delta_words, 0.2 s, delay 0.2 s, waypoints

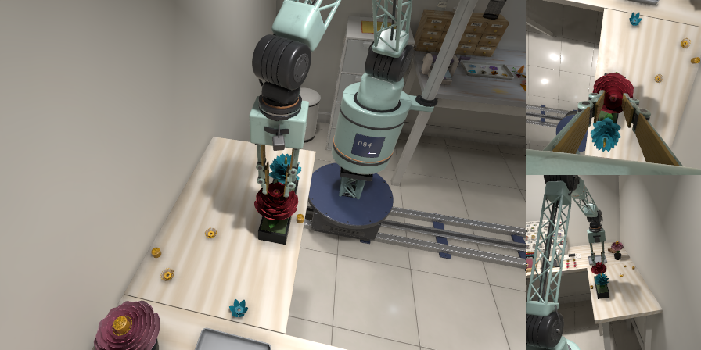R 34 590 559, 0 100 0, -98 0 20, 44. Base. Camera 788, 0 70 71, 100 0 0

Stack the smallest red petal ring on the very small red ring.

R down 6 cw 1 close 4 B500500500
